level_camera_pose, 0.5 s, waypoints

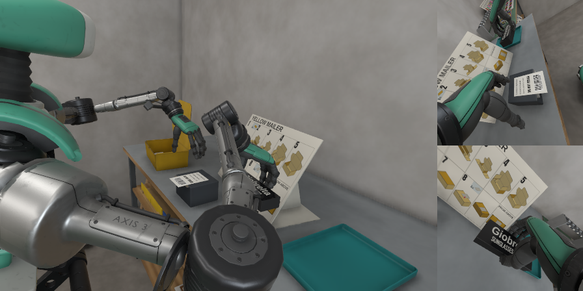R 102 289 600, 4 100 3, 89 -5 45, 50, tips 15 12 124, 21 76 125, 4 76 126, -13 77 121, -27 72 109. L -108 292 854, 2 100 -1, -83 2 56, 96, tips 15 10 124, 21 -103 125, 4 -104 126, -13 -104 122, -28 -101 104. Base. Camera 1224, 1 29 96, 100 -4 0
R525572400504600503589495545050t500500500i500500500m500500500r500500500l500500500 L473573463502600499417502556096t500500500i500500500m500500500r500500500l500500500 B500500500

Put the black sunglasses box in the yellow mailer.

R525572401505600503589495545036t500521497i500488498m500492497r500499500 L473573464502600499417502556096t500500501i500499500l500499500 B497567500
